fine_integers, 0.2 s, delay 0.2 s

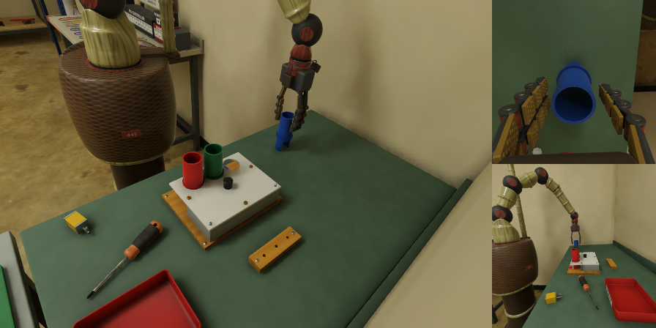R 381 489 118, 0 -1 -100, -95 -30 0, 68. Base. Camera 1033 9 581, -68 36 -64, 40 91 9
38095,48866,11772,25262,-18586,128,6784,0,0,0

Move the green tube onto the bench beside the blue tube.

38174,48631,17273,25283,-18600,31,6781,24,-10,-1
